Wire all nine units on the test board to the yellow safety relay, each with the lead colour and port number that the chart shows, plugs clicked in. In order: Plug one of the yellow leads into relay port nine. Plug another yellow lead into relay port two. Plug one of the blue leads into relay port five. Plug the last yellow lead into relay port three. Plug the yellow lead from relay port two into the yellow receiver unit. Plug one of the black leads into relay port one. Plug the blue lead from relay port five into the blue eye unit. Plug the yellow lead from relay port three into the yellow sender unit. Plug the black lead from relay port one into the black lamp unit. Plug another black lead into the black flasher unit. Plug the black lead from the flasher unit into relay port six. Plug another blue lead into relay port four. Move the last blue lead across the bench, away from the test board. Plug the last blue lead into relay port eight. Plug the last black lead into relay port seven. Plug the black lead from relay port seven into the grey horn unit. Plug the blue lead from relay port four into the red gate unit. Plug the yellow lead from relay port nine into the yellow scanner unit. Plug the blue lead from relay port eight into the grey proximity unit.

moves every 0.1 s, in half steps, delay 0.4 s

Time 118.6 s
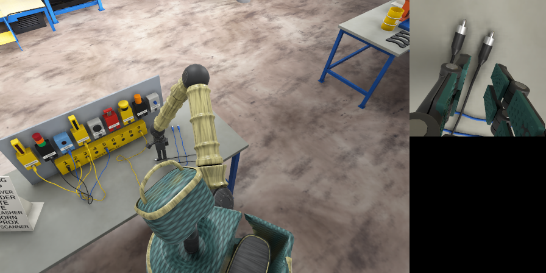C550 R438841502500600500479500598030e493679483

R501510498
hold
R500502500500500500500
hold
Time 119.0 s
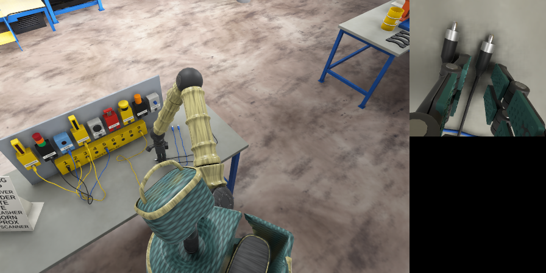C550 R437851502500600499483501599030e487685484

R500502500500500500490
R500502500500500500490
R500502500500500500490
R498502499500500500490
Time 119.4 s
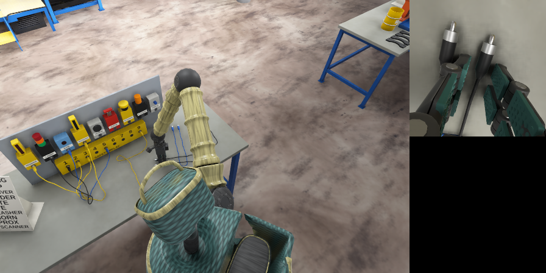C550 R437852502500600500484500599030e485685484

R498500499500500500490
R498500499500500500493
R500498500500500500493
R500484500500500500493e517492500
